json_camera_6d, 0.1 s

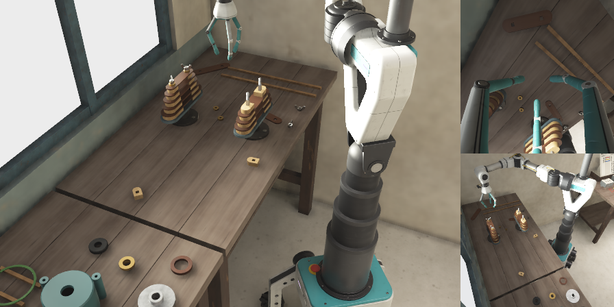R -12 -382 1892, 4 80 60, 96 14 -25, 64, tips 0 -38 199, 33 19 199, -33 19 199. Base. Camera 1051, -3 -78 -63
{"arm": {"position": [-0.012, -0.382, 1.892], "rotation": [0.283, -0.586, 0.760, 0.958, 0.138, -0.251], "gripper": 0.064, "thumb": [0.000, -0.038, 0.199], "index": [0.033, 0.019, 0.199], "middle": [-0.033, 0.019, 0.199]}, "base": [0.000, 0.000, 0.000]}

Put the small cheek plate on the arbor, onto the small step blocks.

{"arm": {"position": [-0.043, -0.397, 1.968], "rotation": [0.622, -0.495, 0.607, 0.782, 0.351, -0.515], "gripper": 0.064, "thumb": [0.000, -0.038, 0.199], "index": [0.033, 0.019, 0.199], "middle": [-0.034, 0.019, 0.199]}, "base": [0.000, 0.000, 0.000]}
